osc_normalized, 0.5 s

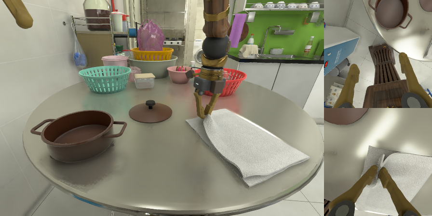R 409 -462 784, 1 3 -100, -32 -95 -3, 5. L 430 -13 1037, 0 0 -100, 0 -100 0, 100. Camera 158 -60 1019, 68 -59 -43, -65 -76 1

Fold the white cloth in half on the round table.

[0.015, 0.007, -0.107, -0.153, 0.061, -0.007, 0.87, 0.000, 0.000, 0.000, 0.000, 0.000, 0.000, -1.00]
